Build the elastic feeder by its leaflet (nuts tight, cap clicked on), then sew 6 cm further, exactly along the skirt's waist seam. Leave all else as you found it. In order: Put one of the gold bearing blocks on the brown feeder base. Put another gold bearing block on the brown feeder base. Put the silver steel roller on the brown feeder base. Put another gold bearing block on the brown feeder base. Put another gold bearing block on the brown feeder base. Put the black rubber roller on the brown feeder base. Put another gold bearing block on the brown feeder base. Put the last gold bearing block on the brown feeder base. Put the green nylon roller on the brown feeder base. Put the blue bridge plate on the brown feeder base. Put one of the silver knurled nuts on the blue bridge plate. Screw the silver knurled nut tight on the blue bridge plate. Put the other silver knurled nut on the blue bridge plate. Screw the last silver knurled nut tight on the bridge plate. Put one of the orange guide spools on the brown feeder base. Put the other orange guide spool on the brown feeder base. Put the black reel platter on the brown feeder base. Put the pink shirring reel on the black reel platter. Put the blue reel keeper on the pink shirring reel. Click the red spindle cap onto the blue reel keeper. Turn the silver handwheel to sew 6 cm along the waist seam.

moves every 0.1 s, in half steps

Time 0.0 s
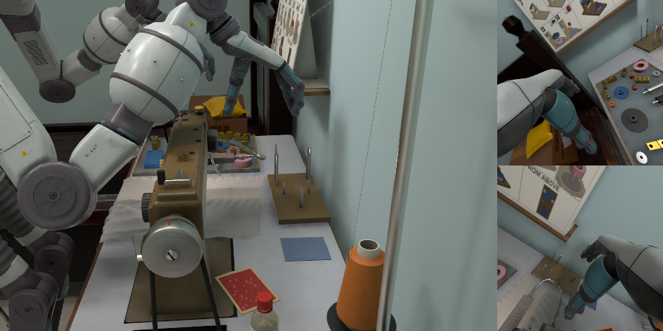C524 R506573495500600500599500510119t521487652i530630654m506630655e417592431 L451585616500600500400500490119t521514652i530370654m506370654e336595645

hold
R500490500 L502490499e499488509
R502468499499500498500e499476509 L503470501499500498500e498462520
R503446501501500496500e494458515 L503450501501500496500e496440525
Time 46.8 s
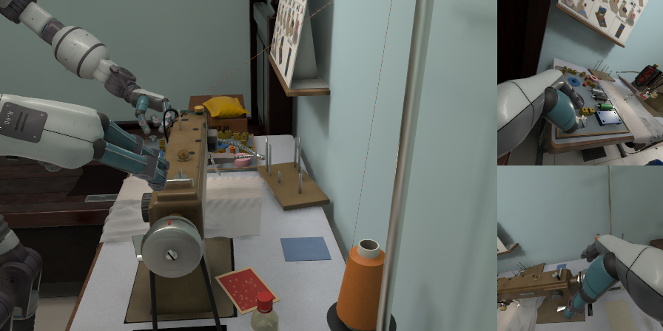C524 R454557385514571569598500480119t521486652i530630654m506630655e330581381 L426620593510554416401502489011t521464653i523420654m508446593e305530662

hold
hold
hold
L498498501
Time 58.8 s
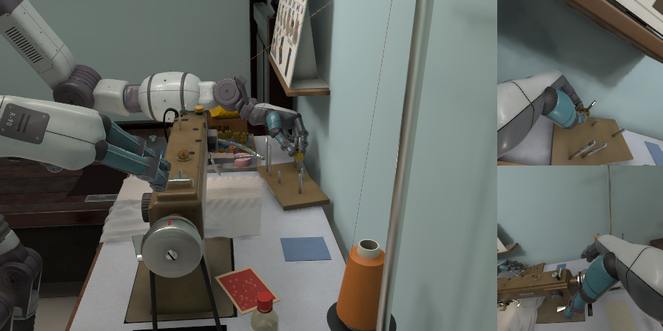C524 R454557385514571569598500480119t521486652i530630654m506630655e330581381 L529618537528555421407496464000t522455653i524427654m509444578e376586585

L498544501
L498528501
L498512501
hold
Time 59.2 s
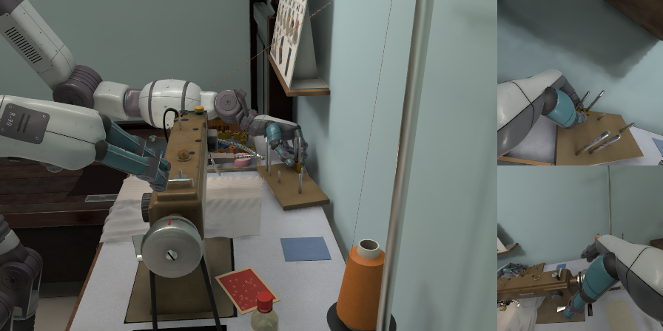C524 R454557385514571569598500480119t521486652i530630654m506630655e330581381 L529624537528555421407497464000t522455653i524426655m509444578e376587584

hold
L500502500t501493498i501507498
Lt500501500i500501500
Li500499500
hold
Lt500501500i500499500
L500500500
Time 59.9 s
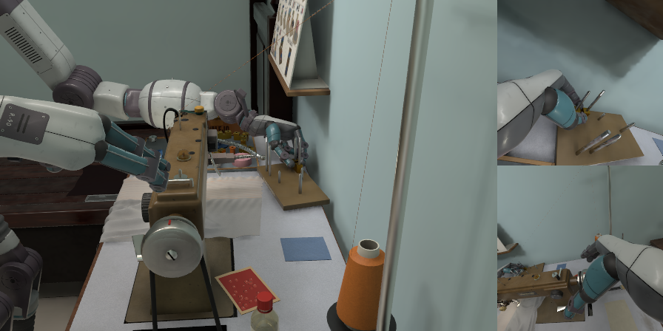C524 R454558385514571569598500480119t521486652i530630654m506630655e330581381 L529625537528555421407497464003t522457653i524424655m509444578e376587584

Lt500505500i499496500m500500501
Lt500508500i499493499m500500502
Li499493499m500502508
Li499497500m500502510
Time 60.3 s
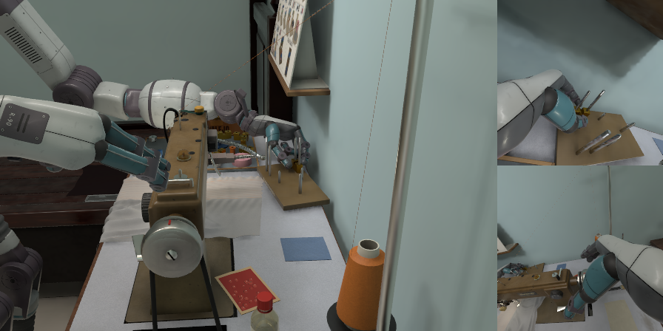C524 R454557385514571569598500480119t521486652i530630654m506630655e330581381 L529625537528555421407496464013t522465653i523417654m509446584e376587584

Li500501501m500501509
Lm500500506
L499492503
L496480508m500500502
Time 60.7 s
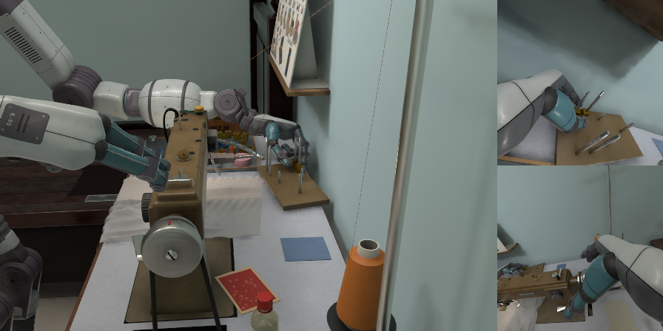C524 R454557385514571569598500480119t521486652i530630654m506630655e330581381 L529623537528555421407496464013t522465653i523418655m509446592e376587584

L491470524
L483470544500502500500
L468474555503510501500t500499500i500501500
L450480559509520501500
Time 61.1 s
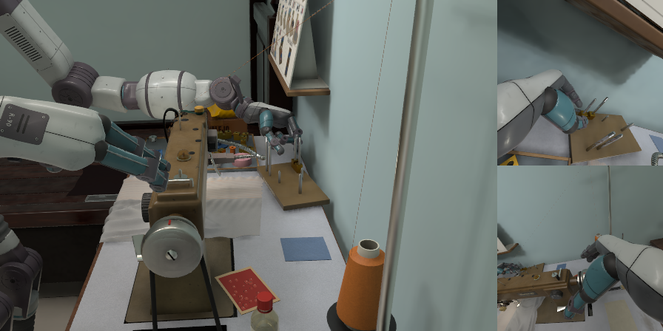C524 R454558385514571569598500480119t521486652i530630654m506630655e330581381 L523617547524557422405497468012t522465653i523419655m509446592e372586592

L429484553515534499500
L408492539520550498500
L394494531524558496500
L388496531523560494500e468468574
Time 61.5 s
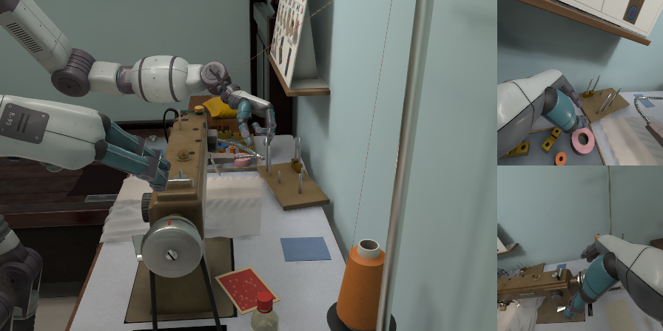C524 R454557385514571569598500480119t521486652i530630654m506630655e330581381 L502616556499570428400502503011t522464653i524419655m509446592e365580611

L389500533523558492500
L394502535520556491500
L411508530516548492500
L438510516511536494500
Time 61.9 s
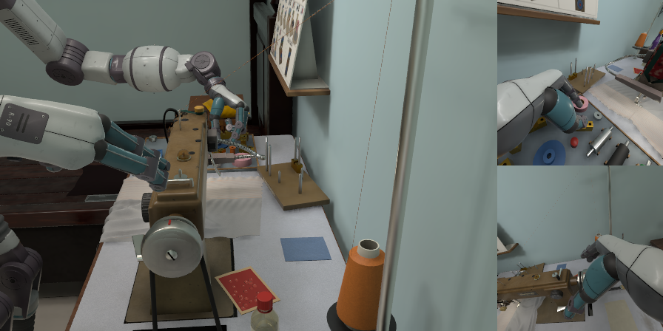C524 R454557385514571569598500480119t521486652i530630654m506630655e329581382 L480618563481580443408506539011t522464653i524420655m509446592e357574624

L464512506505522496500
hold
hold
L500500500499502503500
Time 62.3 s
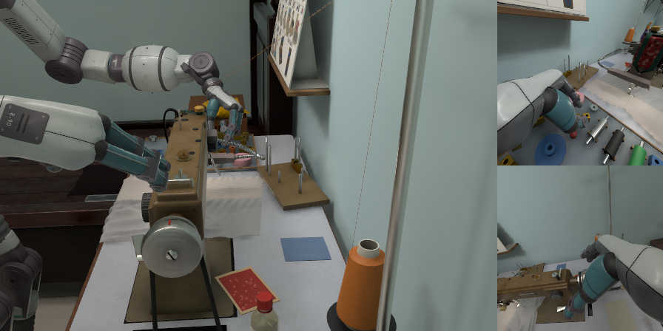C524 R454557385514571569598500480119t521486652i530630654m506630655e330581382 L477619563479581446411507545011t522464653i524420655m509446592e356573626

hold
hold
L501516496
L501530491
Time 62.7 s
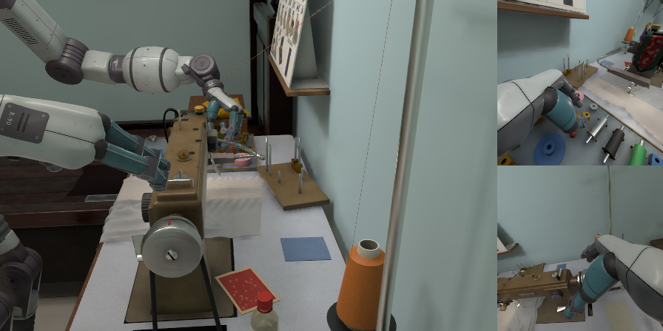C524 R454557385514571569598500480119t521486652i530630654m506630655e330581382 L477621563478581446411506545011t522464653i524420655m509446592e356574625

L500538494
L499532498
L497520499502500499500
hold
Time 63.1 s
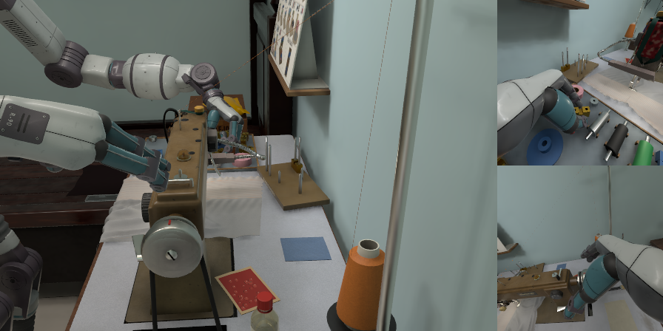C524 R454557385514571569598500480119t521486652i530630654m506630655e330581382 L477627562478581446411506545011t522464653i524420655m509446592e356575622

hold
L500500500t500499500i500503500
Lt499496500i500506500
L503498501i500506500
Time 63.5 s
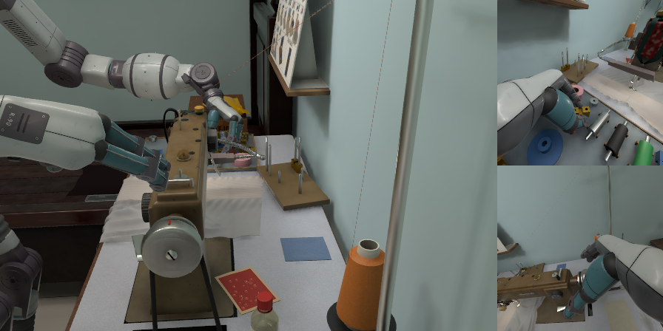C524 R454557385514571569598500480119t521486652i530630654m506630655e330581382 L477626562478581446411506545007t521462653i524424655m509446592e356575623

Lt500496500i501506500
Lt500496500i500502499
Lt500496500
Lt500498500i500505499
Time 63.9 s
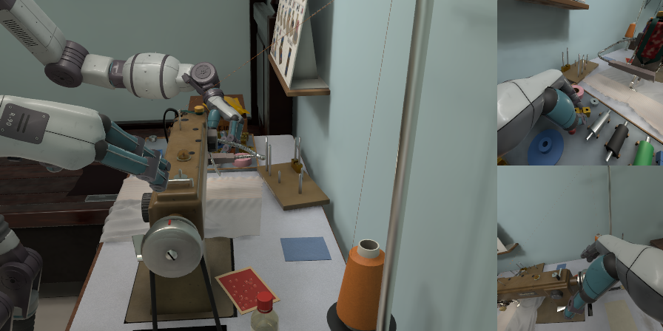C524 R454557385514571569598500480119t521486652i530630654m506630655e330581382 L477626562478581446411506545003t521459653i524425655m509446592e356575623

Lt501493498i502511498m500500498
Lt502488496i503517495m500501496
Lt502486495i503517494
Lt501485495m500500496
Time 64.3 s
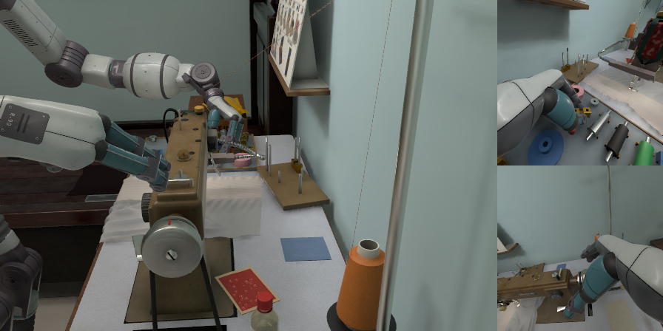C524 R454558385514571569598500480119t521486652i530630654m506630655e330581382 L477626562478581446411506545000t522458653i525429655m509447589e356575623

Lm500500496
Lm500500496
Lm500500496
hold
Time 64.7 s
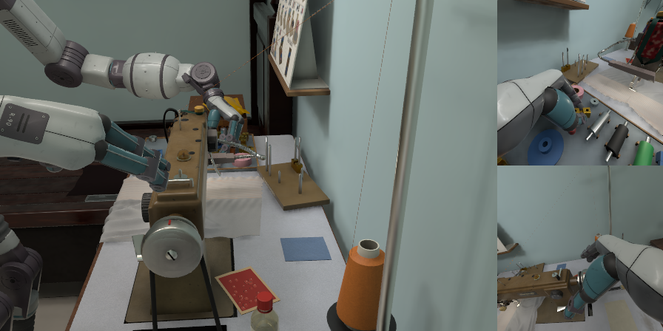C524 R454557385514571569598500480119t521486652i530630654m506630655e329581382 L477626562478581446411506545000t521458653i525429655m509446583e356575623

L500498500m500500496
L501480497500498500500
L506458494500492500500
L518436479500478500500m500498498
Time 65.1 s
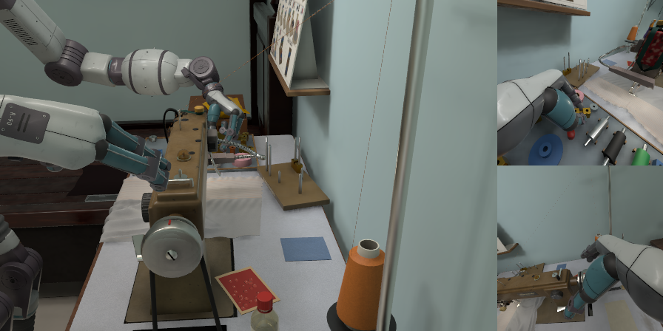C524 R454557385514571569598500480119t521486652i530630654m506630655e330581382 L479620561481581445409506541000t521458653i525429655m509446580e356575624

L531422460500462500500
L547416444500450500500
L559420436500442500500e505532456
L568434431499440498500t503485496i502515495e517552417
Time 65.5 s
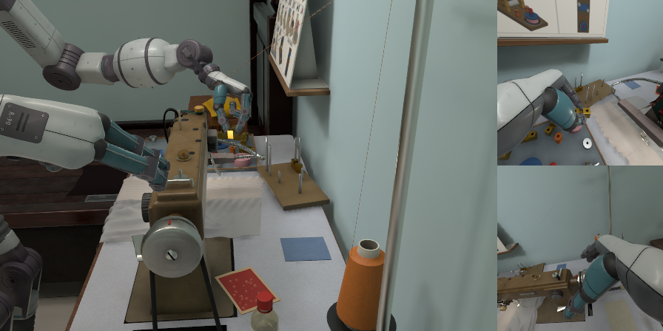C524 R454558385514571569598500480119t521486652i530630654m506630655e330581381 L490603549502581442400505504001t520458653i525429655m509444579e355577621

L573450427499440498500
L577468426499444498500
L576486431501450497500
L558500447502464499500
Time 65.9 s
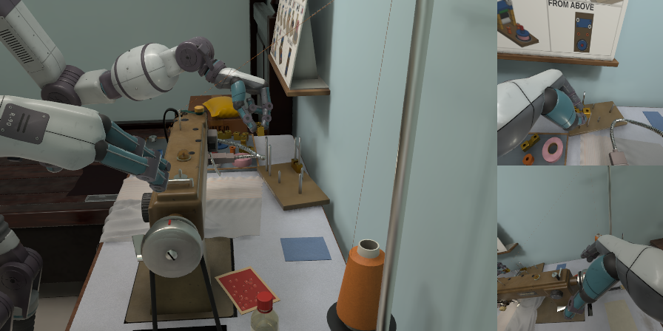C524 R454558385514571569598500480119t521486652i530630654m506630655e330581381 L507597534524580446406505466001t521458653i524429655m509444579e363589594

L537506467502478499500
L516508486
L505504496
L500500500501498497500
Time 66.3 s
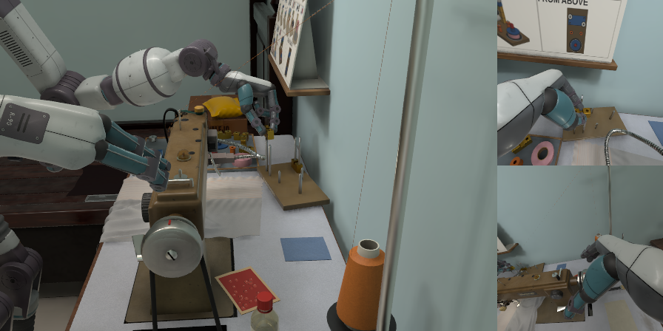C524 R454557385514571569598500480119t521486652i530630654m506630655e330581381 L511598532528581448408506460001t521458653i524429655m509444579e366590585

hold
hold
hold
hold
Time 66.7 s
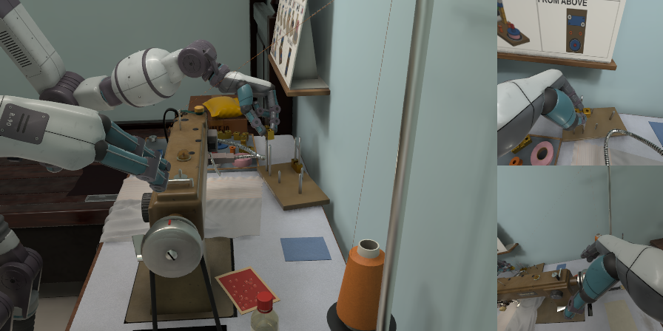C524 R454557385514571569598500480119t521486652i530630654m506630655e330581381 L511598531528581448409506460001t521458653i524429655m509444579e366591584

hold
L501502502
hold
Lt504485495
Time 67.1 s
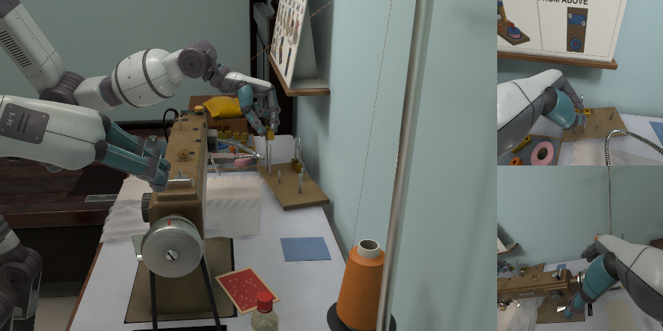C524 R454557385514571569598500480119t521486652i530630654m506630655e330581381 L511599532528581448409506460001t521458653i524429655m509444579e366591584

hold
hold
L500500500
L500504500501502502500
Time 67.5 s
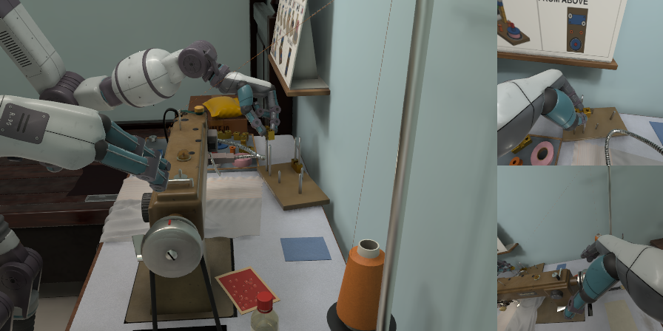C524 R454557385514571569598500480119t521486652i530630654m506630655e330581381 L511599532528581448409506460001t522458653i524429655m509444579e366591584

L500508500
L500510500499500503500
L499510498499500503500
L499510498499502503500
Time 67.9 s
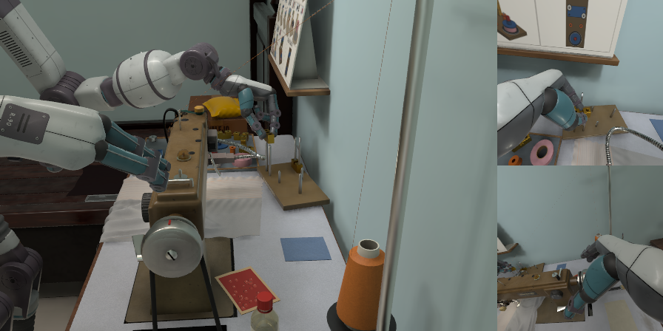C524 R454558385514571569598500480119t521486652i530630654m506630655e330581381 L511601531526581448408504461001t522458653i524429655m509444579e366591584

L500508500
L500510500
L500510500501502502500
L499510498
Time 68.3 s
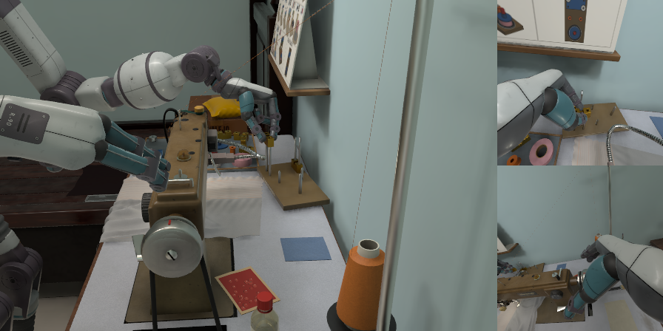C524 R454557385514571569598500480119t521486652i530630654m506630655e330581381 L511603532525581447408503462001t522458653i524429655m509444579e366591585

L500506500
L499504498498500501500
hold
hold
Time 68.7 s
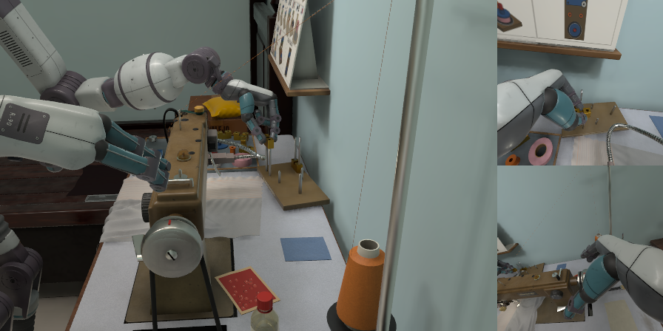C524 R454557385514571569598500480119t521486652i530630654m506630655e330581381 L511604531524581447408503462001t522458653i524429655m509444579e366591584

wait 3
L499498498
hold
hold
L500516500
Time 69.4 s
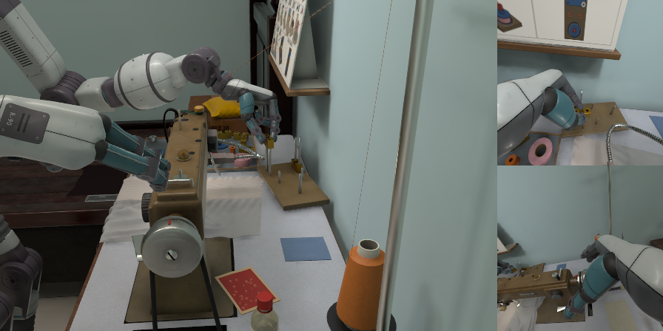C524 R454557385514571569598500480119t521486652i530630654m506630655e330581381 L511604531524581447408503462000t522458653i524429655m509444579e366591584

L500534500
L500550500
L500556500
L500558500
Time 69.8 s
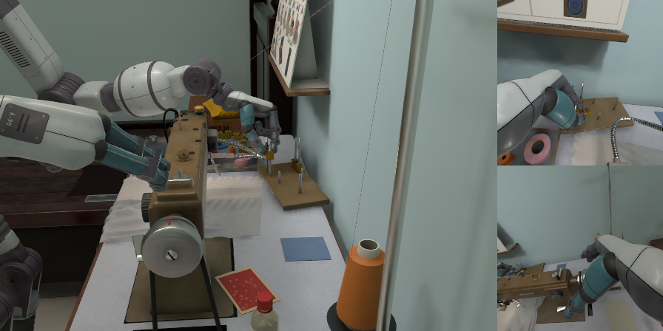C524 R454557385514571569598500480119t521486652i530630654m506630655e330581381 L511614531524581447407503462000t522458653i524429655m509444579e364592583

L498554501
L498542501
L500526500
L500512500
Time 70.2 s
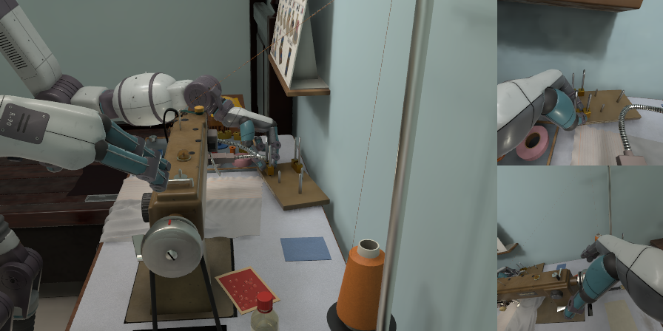C524 R454557385514571569598500480119t521486652i530630654m506630655e330581381 L511623531524581447407503462000t522457653i524429655m509444579e362593582

hold
hold
hold
Lt501493498i501508498
Lt499500500i500501500
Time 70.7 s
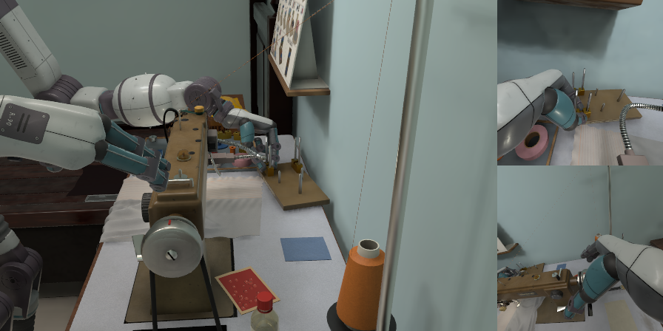C524 R454557385514571569598500480119t521486652i530630654m506630655e330581381 L511623531524581447408503462001t522458653i524428655m509444579e362593582

Lt500501500i500499500
hold
Lt501500500
Lt501501500i500499500
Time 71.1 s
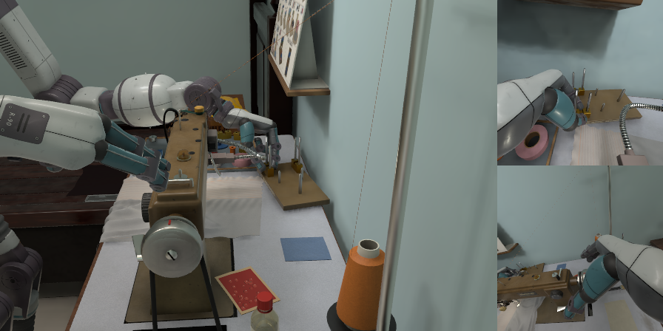C524 R454557385514571569598500480119t521486652i530630654m506630655e330581381 L511623531524581447408503462003t521459653i524427655m509444579e362593582

Lt501505499i500495499m500500501
Lt501509500i499490499m500500502
Lt500506500i499492499m500501509
Lt499502500i499497500m500501506
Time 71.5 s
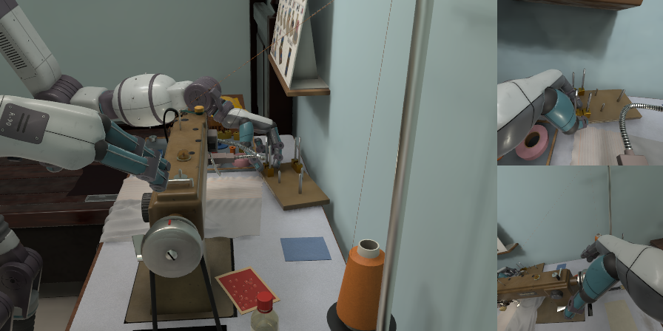C524 R454557385514571569598500480119t521486652i530630654m506630655e330581381 L511623531524581447408503462014t522467653i523418654m509445582e362593582

L499494503503500501500t499499500m500500504
L496482506508502504500m500500503
L490472514519504506500
L482468527535508510500m500500503e521482539
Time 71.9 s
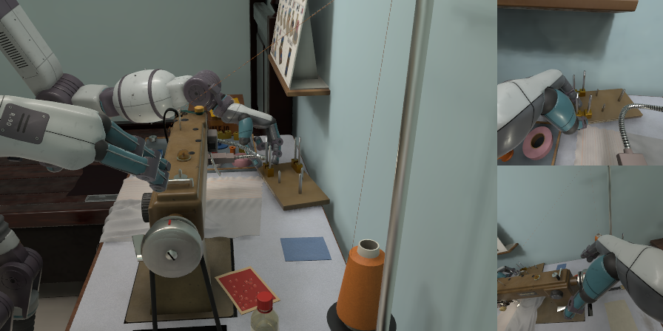C524 R454557385514571569598500480119t521486652i530630654m506630655e330581381 L509620533522585452407503463013t521466653i523418655m509446588e363592584

L464464537545512515500m500500505
L444458542551512515500t500496499i500504499m500500503
L424452538551512515500t500500501i500501500m500500503
L403446532546510512500t500498500i500502500m500500501
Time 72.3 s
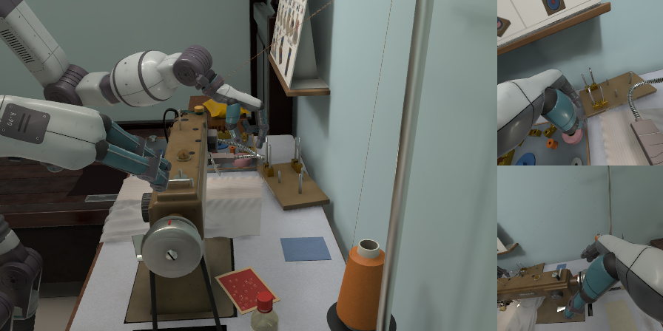C524 R454557385514571569598500480119t521486652i530630654m506630655e330581381 L497612543511598484404506473010t521464653i523421654m509446592e365588595

L391460526546508510500t501494499i501506499m500500497
L391490519548508511500t500501500i500499500m499500500e471490545
L399524519552510512500
L410548519556510511500m500500502
